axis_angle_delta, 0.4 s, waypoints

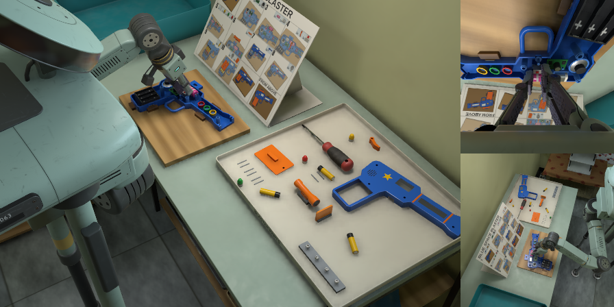R 591 301 64, 39 3 -92, -6 100 0, 14. Base. Camera -41 -734 1004, 43 56 -71, 78 -62 -3

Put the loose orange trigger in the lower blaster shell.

position: 0.0 0.0 0.4; gripper: 2.8
